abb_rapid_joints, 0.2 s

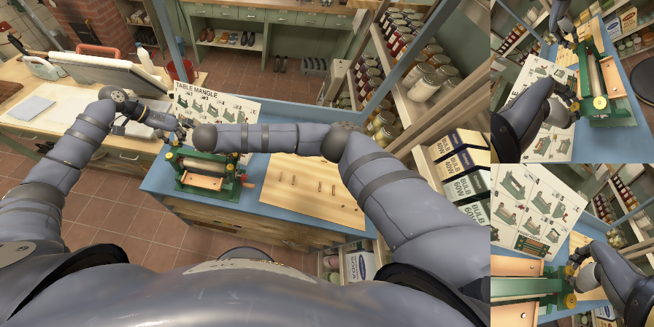R joints 69 -1 -92 90 38 -109 121, 483 67 220, 0 0 -100, 83 -56 0, 16, tips 13 31 123, 24 62 125, 6 61 125, -10 42 57, -22 42 51. L joints 35 49 -29 86 89 -82 -63, 519 295 221, -1 -1 -100, -19 98 -1, 15, tips 18 -32 124, 24 -62 126, 5 -62 125, -10 -42 56, -22 -42 51. Torso joints 911. Base. Camera 120 5 747, 52 3 -85, 6 -100 0
T_ROB_R: MoveAbsJ [69.1,-1.3,-92.3,89.6,38.0,-109.0,120.7], vmax, fine, tool0;
T_ROB_R: g_MoveTo 15.7;
T_ROB_R: Set_thumb [13.3,31.2,123.4];
T_ROB_R: Set_index [23.6,62.5,124.9];
T_ROB_R: Set_middle [5.6,61.4,125.0];
T_ROB_R: Set_ring [-10.4,41.7,56.7];
T_ROB_R: Set_little [-21.8,41.8,51.3];
T_ROB_L: MoveAbsJ [34.9,48.9,-29.1,85.8,89.4,-82.1,-62.9], vmax, fine, tool0;
T_ROB_L: g_MoveTo 15.4;
T_ROB_L: Set_thumb [18.5,-31.5,123.8];
T_ROB_L: Set_index [24.0,-62.1,125.8];
T_ROB_L: Set_middle [5.0,-61.6,124.8];
T_ROB_L: Set_ring [-10.3,-42.1,55.8];
T_ROB_L: Set_little [-21.9,-42.1,50.6];
Set_torso [910.8];
Set_base [0.0,0.0,0.0];

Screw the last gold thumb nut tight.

T_ROB_R: MoveAbsJ [69.4,-1.4,-92.5,89.6,38.3,-108.9,120.7], vmax, fine, tool0;
T_ROB_R: g_MoveTo 0.8;
T_ROB_R: Set_thumb [17.5,53.2,115.5];
T_ROB_R: Set_index [21.6,51.5,120.9];
T_ROB_R: Set_middle [5.6,50.3,120.0];
T_ROB_R: Set_ring [-10.6,42.0,56.6];
T_ROB_R: Set_little [-21.3,41.3,51.8];
T_ROB_L: MoveAbsJ [35.0,48.9,-29.2,85.9,89.3,-82.2,-62.7], vmax, fine, tool0;
T_ROB_L: g_MoveTo 0.3;
T_ROB_L: Set_thumb [16.5,-53.5,115.8];
T_ROB_L: Set_index [21.8,-48.6,121.6];
T_ROB_L: Set_middle [5.0,-51.6,120.8];
T_ROB_L: Set_ring [-10.1,-43.4,55.4];
T_ROB_L: Set_little [-21.4,-42.1,50.4];
